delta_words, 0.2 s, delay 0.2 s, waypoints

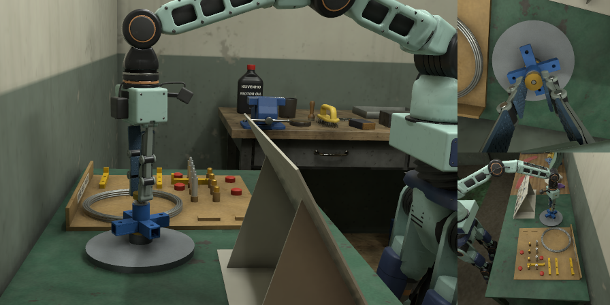R -150 273 956, 0 100 -1, 55 -1 -84, 27. Base. Camera 1249, 1 21 98, 100 -4 0

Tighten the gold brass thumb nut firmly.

R right 0 tipaway 0 open 15 B500500500
